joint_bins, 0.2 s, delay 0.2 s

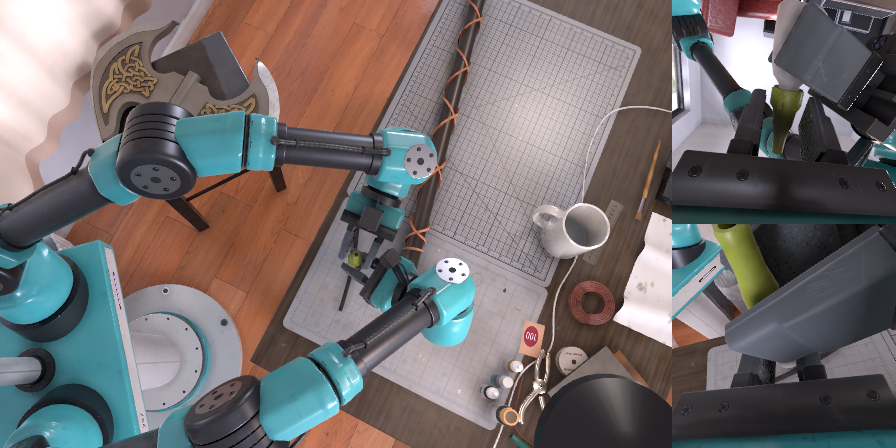R joints -11 58 55 41 102 65, 662 -5 130, -60 71 -38, 76 64 0, 20. L joints -13 56 51 43 105 -110, 663 -2 186, -60 -71 -38, 76 -64 0, 34. Camera 580 -145 1081, 7 22 -97, 96 -28 0

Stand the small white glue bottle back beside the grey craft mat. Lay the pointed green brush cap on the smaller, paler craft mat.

128 128 128 128 128 128 0 128 128 128 128 129 128 0
